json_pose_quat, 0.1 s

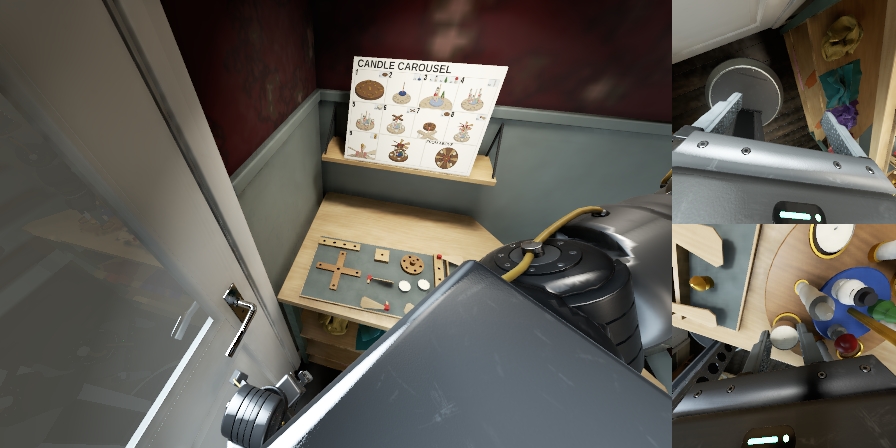R 25 -619 67, 0 0 -100, -28 -96 -1, 36. L 252 -18 60, 13 -22 -97, 7 -97 23, 110. Base. Head -38 47. Camera 111 -49 748, 54 -42 -73, -62 -79 0
{"right": {"position": [0.025, -0.619, 0.067], "rotation": [0.003, -0.990, 0.143, -0.001], "gripper": 0.036}, "left": {"position": [0.252, -0.018, 0.060], "rotation": [0.114, 0.991, 0.044, 0.061], "gripper": 0.110}, "base": [0.000, 0.000, 0.000], "head": [-0.664, 0.814]}

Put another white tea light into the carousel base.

{"right": {"position": [0.021, -0.622, 0.056], "rotation": [0.001, -0.990, 0.138, 0.000], "gripper": 0.000}, "left": {"position": [0.253, -0.019, 0.060]}}
